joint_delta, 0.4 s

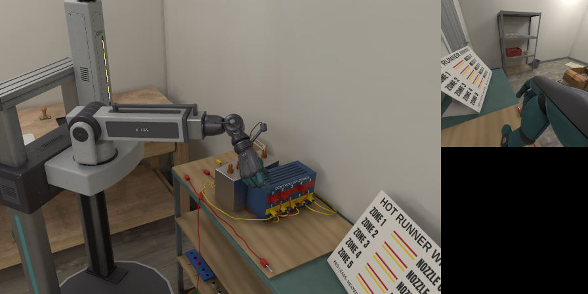R joints -16 94 31 -43 -64 113, 700 64 1088, 59 16 -79, 26 -97 0, 37, tips 15 9 114, 15 87 115, 6 36 86, -8 32 78, -18 33 70. Torso joints 704. Base. Camera 1038 -1094 1884, -36 80 -48, 91 41 1

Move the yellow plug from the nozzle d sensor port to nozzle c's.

R500500500500500500526t501482508i501517504m500500499r500500500l501499500
